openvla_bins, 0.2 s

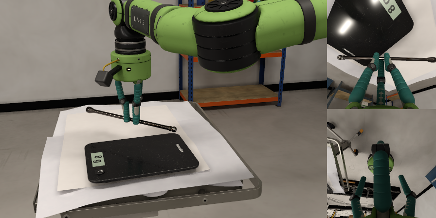R 336 -280 1229, 3 94 33, 58 -28 76, 102. L -67 17 795, 1 94 35, -100 -1 3, 14. Camera 1150, -2 -94 -33

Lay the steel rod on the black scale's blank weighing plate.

128 128 128 128 128 128 255 134 133 115 128 153 137 18
